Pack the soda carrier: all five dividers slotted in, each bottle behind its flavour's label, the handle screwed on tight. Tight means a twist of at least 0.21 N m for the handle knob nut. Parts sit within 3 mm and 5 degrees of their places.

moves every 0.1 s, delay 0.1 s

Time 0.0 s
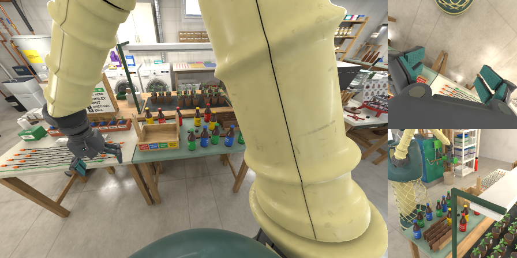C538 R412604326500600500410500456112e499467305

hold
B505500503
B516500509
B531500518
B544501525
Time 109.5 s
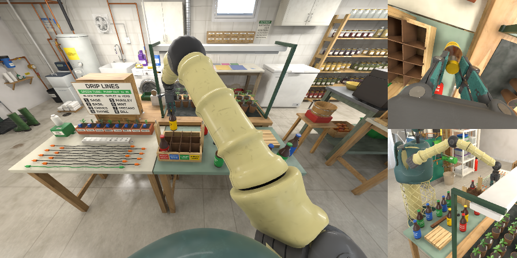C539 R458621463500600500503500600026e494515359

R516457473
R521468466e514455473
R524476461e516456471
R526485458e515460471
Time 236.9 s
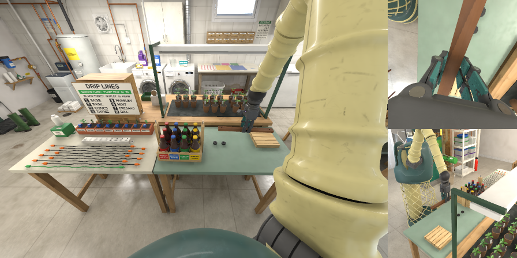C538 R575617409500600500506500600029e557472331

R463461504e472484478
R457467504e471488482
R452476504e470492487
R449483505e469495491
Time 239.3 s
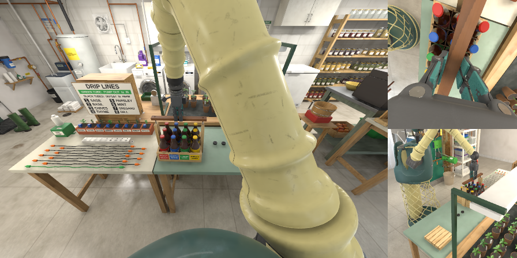C538 R476607414501600501504499600029e494477320

R500499500
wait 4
R501500499
hold
hold
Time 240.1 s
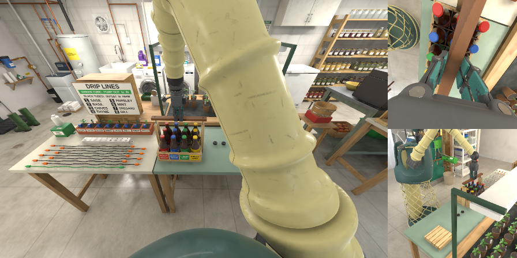C538 R476607414501600501504499600029e494476320

hold
R499500500500499500500
R499502500
R499504499
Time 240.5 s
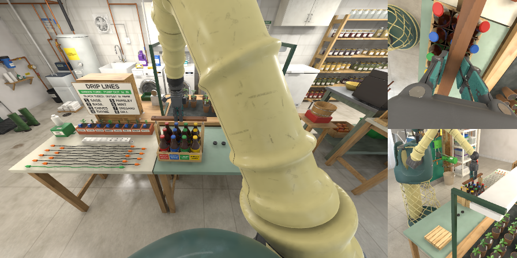C538 R476608414501600501503499600029e494477320

R500505499
R500505499
R500505500
R500505500
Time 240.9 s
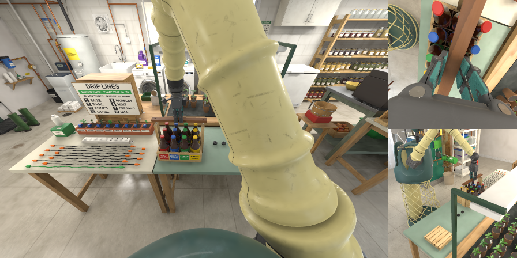C538 R476610414501600501503499600029e494478321

R500505500
R500505499
R500505499
R499505499
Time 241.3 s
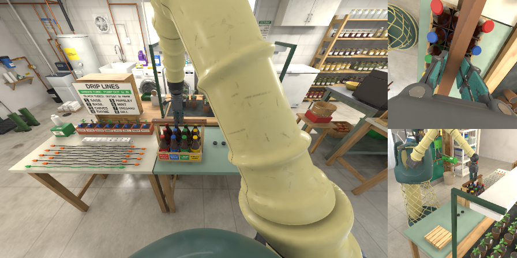C538 R476613414501600501503499600029e494478322

R499505500
R500505500
R500505500
R500504499
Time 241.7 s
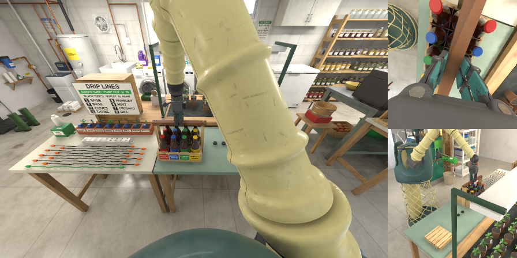C538 R476615414500600501503499600029e493479323

hold
hold
R500499500
hold
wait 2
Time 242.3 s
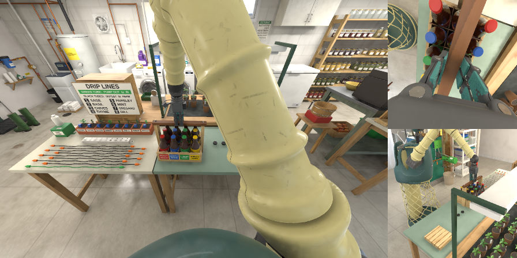C538 R476615414501600501503499600029e493479323

hold
hold
R500500500500500500516
hold
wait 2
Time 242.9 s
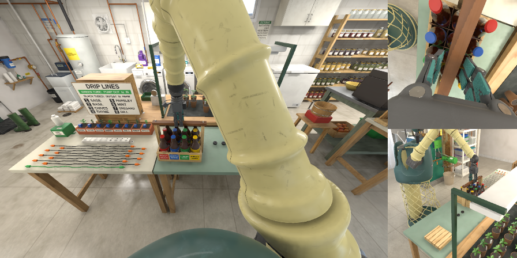C538 R476615414501600501503499600045e493479323

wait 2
R500488500500495500500
R502476501500489500500
R509469507500479500500
R518472514500470500500
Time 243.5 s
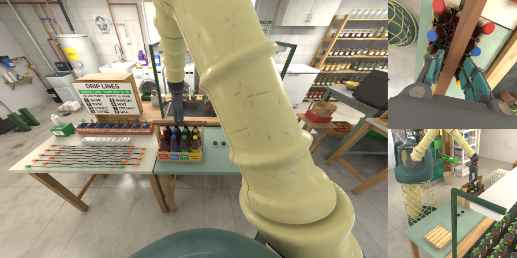C538 R478607416501600501486499599045e499476322

R528488524499464500500
R535505531499460500500
R537519533500458500500
R536525531500458500500
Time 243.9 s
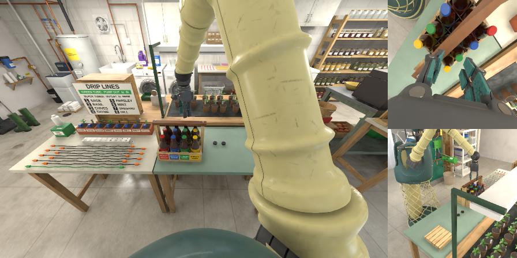C538 R489605426500600500440500580045e520477335

R538527523500458500500e555519537
R542528515500458500500e559518530
R545527506501458500500e558516521
R546527500501457500500e558515515
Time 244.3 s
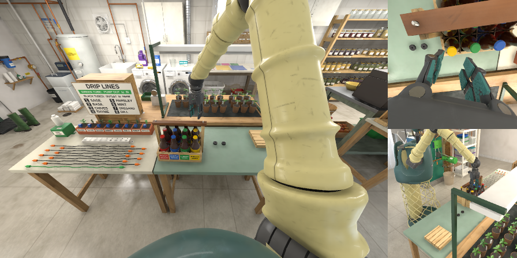C538 R507617435500600500404500528045e545485348

R546525495501457500500e559514511
R546525492500458500500e559516508
R545527491500458499500e557519507
R545529492500458499500
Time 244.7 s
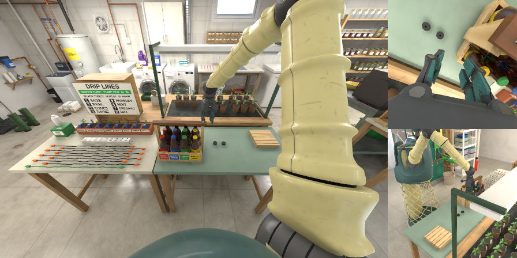C538 R530631432500600500410500457045e571492353

R542531492500458500500
R541534492500458500500
R537536492500459500500
R533539493500458499500e543535506
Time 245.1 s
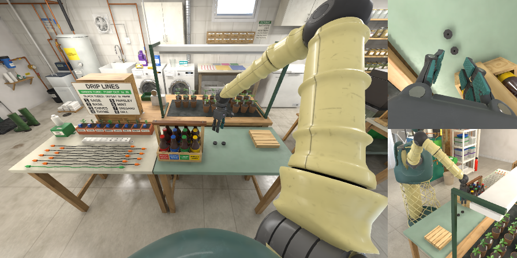C538 R547645429499600500453499412045e593505355

R525543495501459499500
R518545497501462500500
R510536499500474500500
R503523499500488500500
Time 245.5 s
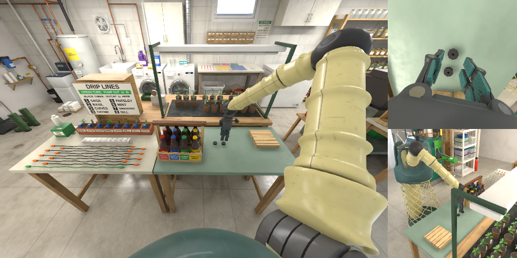C539 R556662428500600500500500400045e604520359

R500512499
R499505498
R499501499
R500500500500500500500
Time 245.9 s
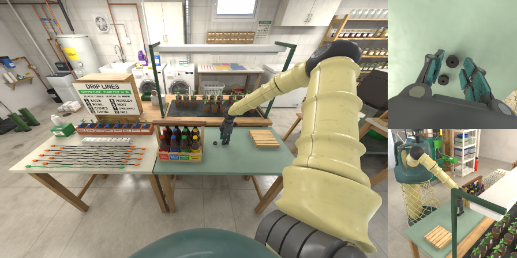C538 R556667428500600500507500400045e604522361

hold
R499499499
hold
hold
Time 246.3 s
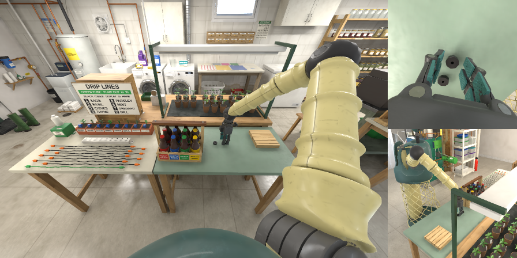C538 R556667428499600500507500400045e604522361

hold
R499499499
hold
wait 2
R499506500500498500500
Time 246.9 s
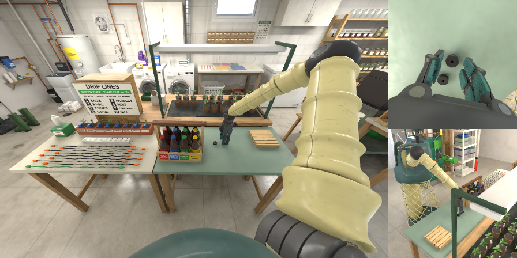C538 R556667428500600500507500400045e604522360

R499513500500496500500
R499516500e499511506
R499514500e498509505
R499507499e498505503
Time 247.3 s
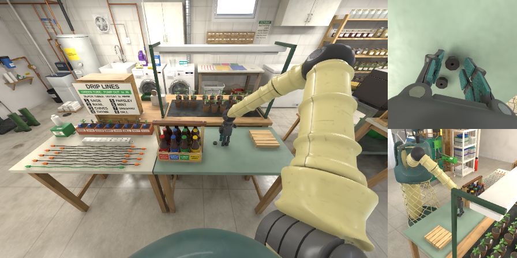C539 R556672428500600499510499401045e603526363

R499502499e499501501
hold
R500499500500500500460
R500500500500500500460
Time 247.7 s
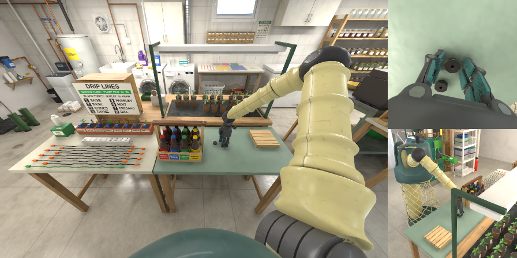C538 R556674428499600500510500401046e603526363

R500500499500500500460
R499499499500500500468
hold
hold
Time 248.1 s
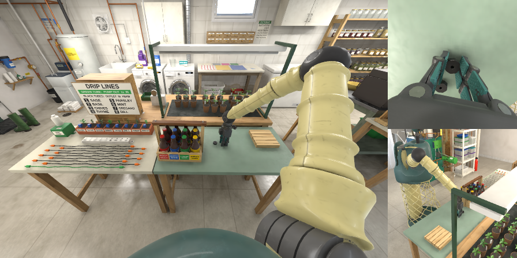C538 R555674428499600500510500401026e603526363

hold
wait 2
R500487500500495499500
R499474500500490499500
R497460499500480500500e520488482
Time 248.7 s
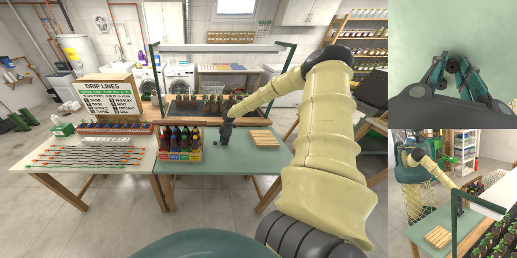C539 R555668428500600500518500402026e604523361

R495452498500471500500e526490479
R493448498500467500500
R489448497500465500500
R485449496499464500500
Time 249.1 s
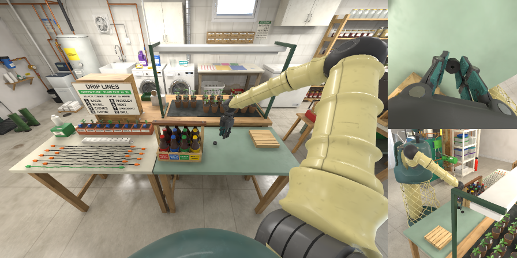C538 R552647427499600500560501420026e614518352

R481449496499464499500e511493487
R478451495500465499500
R475453494500465500500
R471455492499464500500
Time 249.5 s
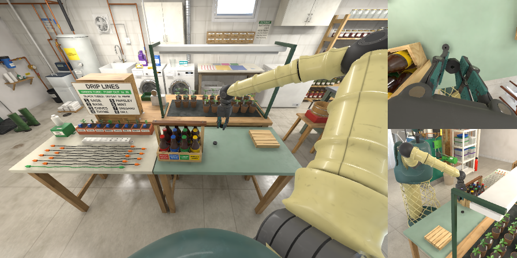C538 R544626425500600500592500462026e618515347

R467458491499465500500e495494499
R462464488499465500500e492494502
R460470485499465500500e488493504
R459474483500466500500e486492505
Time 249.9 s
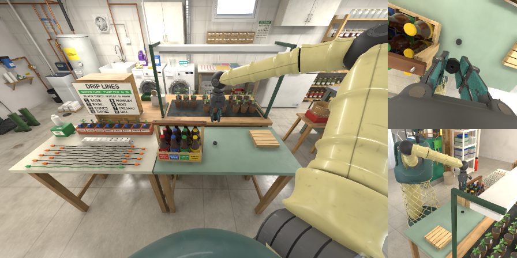C538 R528610420501600500599499514026e614511347

R459476481500467500500e486494505
R466483484499473501500e488496506
R476493489499480501500e490499506
R487505495500488501500e495503506
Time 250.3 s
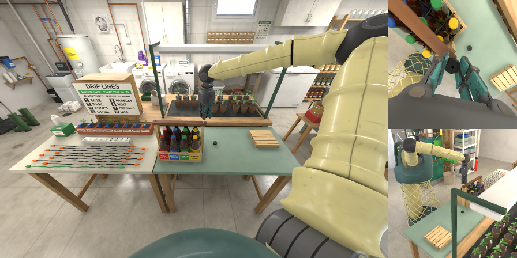C538 R514603413501600499585499553026e608509350

R495513498500494500500
R499511499500497500500
R500506499
hold
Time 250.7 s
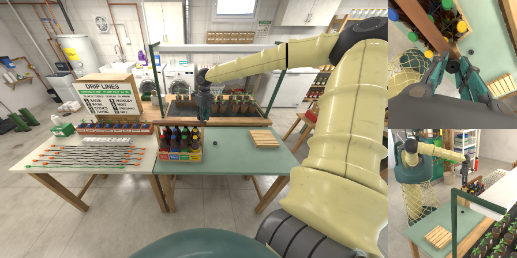C539 R513607413501600500581500558026e607510351

R500500500
hold
hold
hold
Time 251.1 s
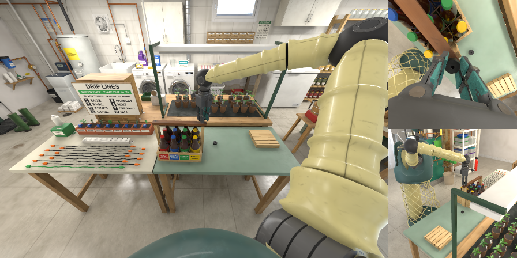C538 R513607413501600500581500558026e607510351

hold
R499501499
R499503499
R499504500
R499504500
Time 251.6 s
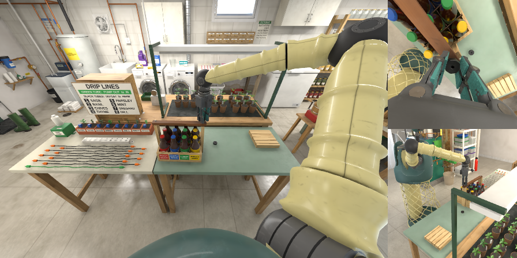C538 R513609413501600500581500558026e607511351

R500504499
R500506499
R499505500
hold
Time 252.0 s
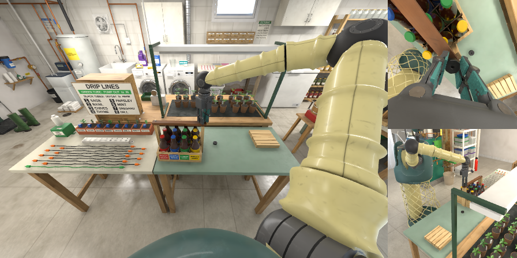C538 R513610413501600500581499558026e607511352

R499499500
hold
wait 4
R499500500500522501500
R499500500500545501500
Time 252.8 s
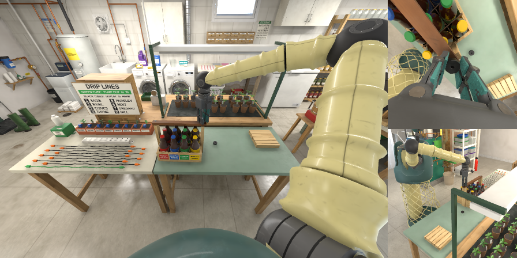C538 R513610413501600500588500548026e606510351

R499500500500554500500e485479493
R499500500500555500500
R499500500500556500500
R499500500500556500500e478475491
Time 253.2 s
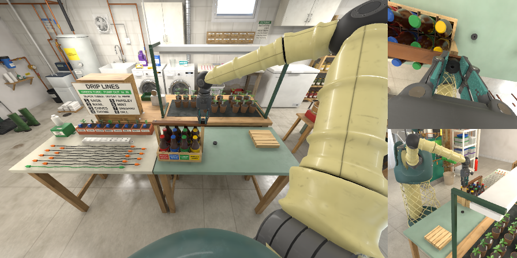C538 R513610413500600499595500468026e598500348

R499500500501556500500
R499500499501557500500
R500500499500556500500e470474488
R499500499500555500500
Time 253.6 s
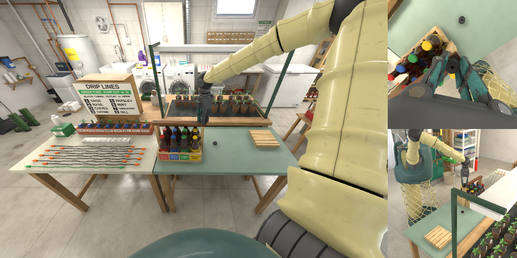C538 R513610413499600499539500408026e587488343

R499500499500556499500e463475488
R499500499500557499500
R499500499500556499500
R499500499500555499500
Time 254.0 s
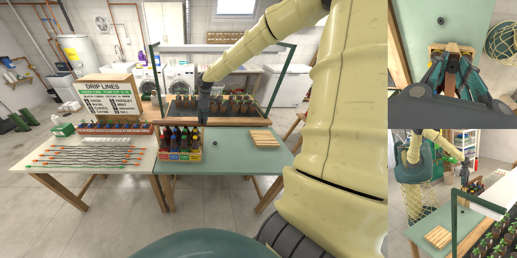C538 R513610413499600500458500409026e570478338

R500500499500556499500
R499500499499555499500
R499500499499555499500e453489489
R499500499499556499500
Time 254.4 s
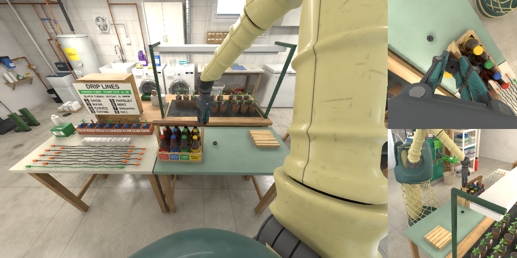C538 R513610413500600501404500471026e550471332

R499500499500556500500
R499500499500556500500
R499500499499555500500
R499501499499555500500
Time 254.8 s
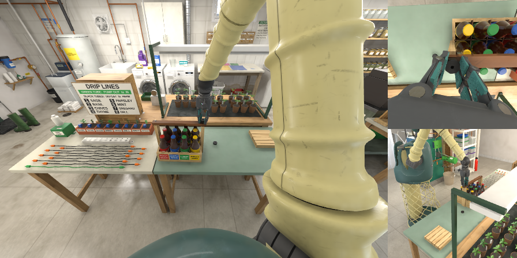C538 R513610413500600500420500561026e529470327

R499501499500555499500
R499501499500556499500e451508491
R499501499500555500500
R499501499499555500500
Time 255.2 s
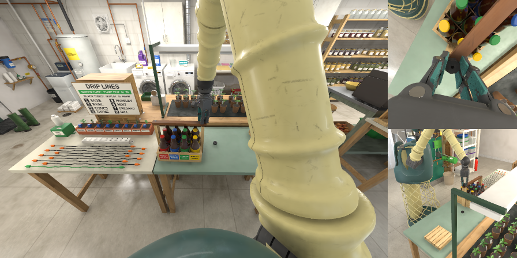C538 R513610413500600500481499598026e509472323

R499501499499556499500
R499501499499555499500
R499501499499551499500
R499501499499549499500e473513497
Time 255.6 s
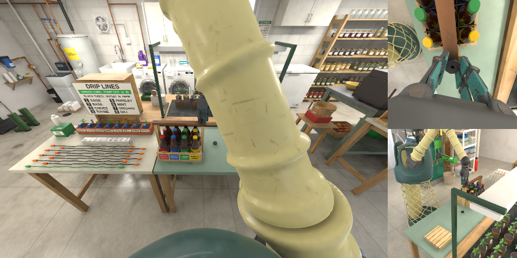C538 R513610413500600500566500575026e489480320

R499501499499547500500e492504500
R500501499500547500500e499501501
R500501499500546500500e499501501
R499501499499546500500e501501501
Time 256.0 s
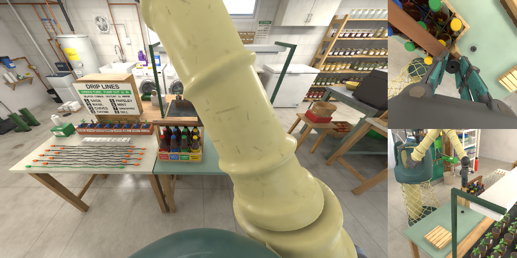C538 R513611413500600500599500514026e486481320

R499501499499542500500e496503500
R499501499500527500500
hold
hold
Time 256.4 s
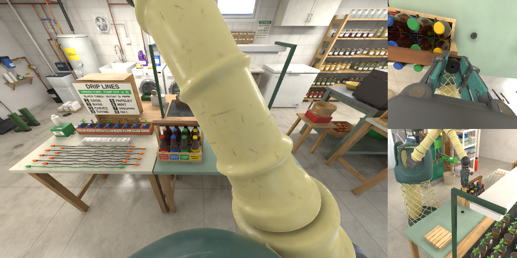C538 R513611413500600500598500482026e484482320

R500500500500500500500
hold
hold
hold
hold
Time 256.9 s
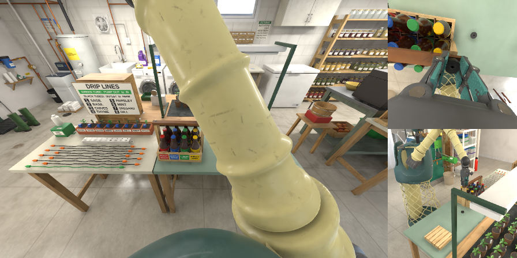C538 R513611413500600500598500481026e484483320

R500500500500500500514
hold
hold
hold
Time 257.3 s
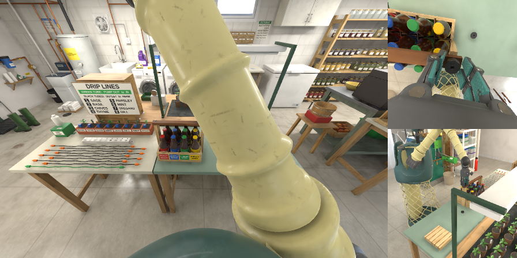C538 R513611413500600500598500481040e484482320

R500499499500486500500
R499499499500463500500
R500499499500447500500
R501499500500442500500
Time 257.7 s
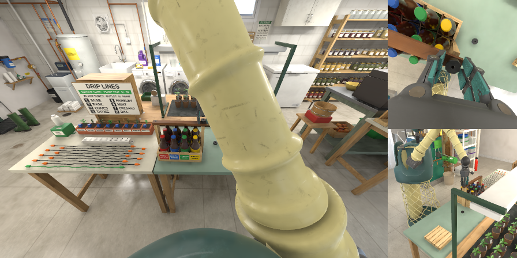C538 R513611413500600500596500528040e494478321

R500498500500441500500e552482508
R499498500499441500500
R500498500500441500500
R501498500500441501500
